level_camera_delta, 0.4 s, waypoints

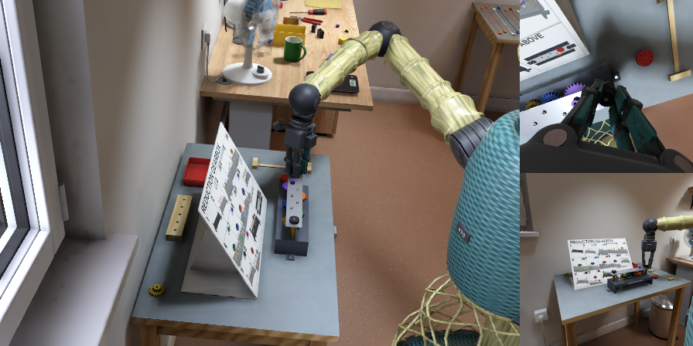R 175 999 1537, 0 100 0, 65 0 76, 22. Camera 1123, 4 55 83, 100 -7 0

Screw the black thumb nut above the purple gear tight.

R500499501500590500478
